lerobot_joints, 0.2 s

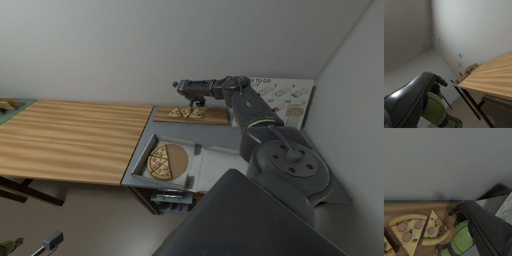R joints 81 50 -104 54 59 -76 106, 549 -556 900, 0 0 -100, 0 -100 0, 50, tips 15 2 124, 15 91 125, 6 43 74, -10 40 66, -21 39 59. L joints 51 67 -90 136 -30 -86 103, 459 278 1002, 68 19 -71, -68 -18 -71, 57, tips 15 2 125, 15 -96 126, 6 -44 74, -10 -40 66, -21 -39 60. Torso joints 477. Base. Head -44 47. Camera 80 -56 1445, 49 -48 -73, -70 -71 0
{"right_j1.pos": 81.0, "right_j2.pos": 49.8, "right_j3.pos": -104.0, "right_j4.pos": 54.4, "right_j5.pos": 59.3, "right_j6.pos": -76.3, "right_j7.pos": 105.7, "right_grip.pos": 52, "right_thumb_x.pos": 15.1, "right_thumb_y.pos": 2.3, "right_thumb_z.pos": 124.0, "right_index_x.pos": 14.6, "right_index_y.pos": 90.7, "right_index_z.pos": 125.2, "right_middle_x.pos": 6.4, "right_middle_y.pos": 43.4, "right_middle_z.pos": 73.9, "right_ring_x.pos": -9.6, "right_ring_y.pos": 40.2, "right_ring_z.pos": 65.7, "right_little_x.pos": -20.9, "right_little_y.pos": 38.8, "right_little_z.pos": 59.5, "left_j1.pos": 51.5, "left_j2.pos": 67.1, "left_j3.pos": -90.3, "left_j4.pos": 135.6, "left_j5.pos": -29.6, "left_j6.pos": -86.4, "left_j7.pos": 102.9, "left_grip.pos": 59, "left_thumb_x.pos": 15.2, "left_thumb_y.pos": 2.0, "left_thumb_z.pos": 124.8, "left_index_x.pos": 15.0, "left_index_y.pos": -95.9, "left_index_z.pos": 125.8, "left_middle_x.pos": 6.1, "left_middle_y.pos": -43.7, "left_middle_z.pos": 74.1, "left_ring_x.pos": -9.7, "left_ring_y.pos": -40.4, "left_ring_z.pos": 66.4, "left_little_x.pos": -21.5, "left_little_y.pos": -39.2, "left_little_z.pos": 59.6, "t1.pos": 477.1, "forward.pos": 0.0, "left.pos": 0.0, "turn_left.pos": 0.0, "pan.pos": -44.4, "tilt.pos": 46.9}

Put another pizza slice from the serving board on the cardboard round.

{"right_j1.pos": 80.2, "right_j2.pos": 47.6, "right_j3.pos": -107.0, "right_j4.pos": 50.7, "right_j5.pos": 61.5, "right_j6.pos": -73.2, "right_j7.pos": 106.0, "right_grip.pos": 59, "right_thumb_x.pos": 15.1, "right_thumb_y.pos": -2.7, "right_thumb_z.pos": 124.0, "right_index_x.pos": 15.6, "right_index_y.pos": 95.7, "right_index_z.pos": 125.2, "right_middle_x.pos": 6.5, "right_middle_y.pos": 43.4, "right_middle_z.pos": 74.0, "right_ring_x.pos": -9.7, "right_ring_y.pos": 40.3, "right_ring_z.pos": 65.2, "right_little_x.pos": -20.7, "right_little_y.pos": 38.7, "right_little_z.pos": 59.5, "left_j1.pos": 51.7, "left_j2.pos": 67.2, "left_j3.pos": -90.1, "left_j4.pos": 135.9, "left_j5.pos": -29.2, "left_j6.pos": -86.4, "left_j7.pos": 102.6, "left_grip.pos": 59, "left_thumb_x.pos": 15.2, "left_thumb_y.pos": 2.0, "left_thumb_z.pos": 124.8, "left_index_x.pos": 15.0, "left_index_y.pos": -95.9, "left_index_z.pos": 125.8, "left_middle_x.pos": 6.1, "left_middle_y.pos": -43.7, "left_middle_z.pos": 74.2, "left_ring_x.pos": -9.7, "left_ring_y.pos": -40.7, "left_ring_z.pos": 65.5, "left_little_x.pos": -21.4, "left_little_y.pos": -39.2, "left_little_z.pos": 59.7, "t1.pos": 474.7, "forward.pos": 0.1, "left.pos": 0.1, "turn_left.pos": 0.0, "pan.pos": -44.4, "tilt.pos": 46.9}
